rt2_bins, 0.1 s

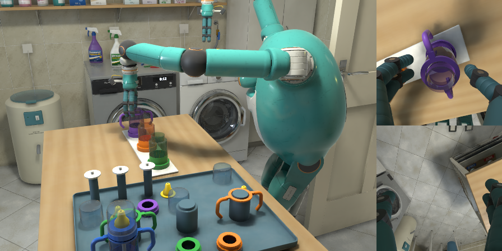R 336 -284 338, 0 0 -100, 0 100 0, 126, tips 0 -75 146, 12 74 147, -12 74 147. L 614 141 113, 0 1 -100, 0 -100 -1, 74, tips 0 46 146, 12 -45 147, -12 -45 146. Base. Camera 300 1451 580, 7 -93 -37, -100 -7 0

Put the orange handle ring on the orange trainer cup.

0 128 128 128 128 128 128 0 128 128 128 128 128 128 128 128 128 128 127 133 128 128 128 105 128 128 128 128 128 128 128 128 128 128 128 128
